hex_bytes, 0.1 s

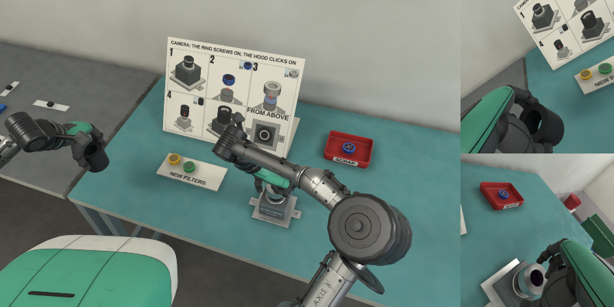R 70 736 499, 0 100 0, 100 0 2, 43, tips 15 7 125, 15 86 126, 7 44 74, -10 39 64, -22 40 59. L -393 664 569, 0 100 0, -18 0 -98, 49, tips 15 -13 124, 24 -78 125, 6 -76 125, -10 -43 56, -22 -42 51. Camera 1636, -5 77 64, 100 6 0

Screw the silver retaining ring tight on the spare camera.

7FB8018048028036248D2800800800800800800800800800800810801800800800800801800800800800A45800800800800800800800800800800800800800800800
